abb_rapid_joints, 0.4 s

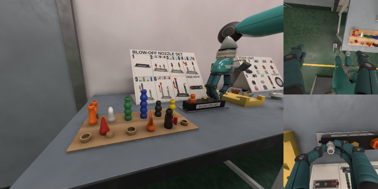R joints 72 94 -50 97 96 -85 -66, 482 -446 54, 0 0 -100, 2 100 0, 14, tips 0 -17 145, 12 15 146, -12 13 146. L joints 142 77 -83 92 -60 110 -40, 464 245 338, 0 0 -100, 0 -100 0, 126, tips 0 75 145, 12 -74 147, -12 -74 147. Torso joints 405. Base. Head -16 15. Camera 189 -25 162, 93 -26 -26, -27 -96 0
T_ROB_R: MoveAbsJ [72.5,93.9,-50.2,96.8,96.1,-84.8,-65.6], vmax, fine, tool0;
T_ROB_R: g_MoveTo 14.2;
T_ROB_R: Set_thumb [0.0,-17.5,144.8];
T_ROB_R: Set_index [11.5,14.5,146.2];
T_ROB_R: Set_middle [-11.5,13.1,146.1];
T_ROB_L: MoveAbsJ [142.4,77.1,-82.9,92.0,-60.1,109.8,-39.8], vmax, fine, tool0;
T_ROB_L: g_MoveTo 126.1;
T_ROB_L: Set_thumb [0.0,75.2,145.4];
T_ROB_L: Set_index [11.5,-74.1,146.5];
T_ROB_L: Set_middle [-11.5,-74.1,146.5];
Set_torso [405.1];
Set_base [0.0,0.0,0.0];
Set_head [-15.7,14.9];

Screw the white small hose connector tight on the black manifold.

T_ROB_R: MoveAbsJ [71.8,93.7,-49.3,96.8,95.7,-85.1,-14.9], vmax, fine, tool0;
T_ROB_R: g_MoveTo 0.0;
T_ROB_R: Set_thumb [0.0,5.3,133.9];
T_ROB_R: Set_index [11.5,-4.4,137.3];
T_ROB_R: Set_middle [-11.5,-4.8,138.2];
Set_base [0.0,0.2,0.0];
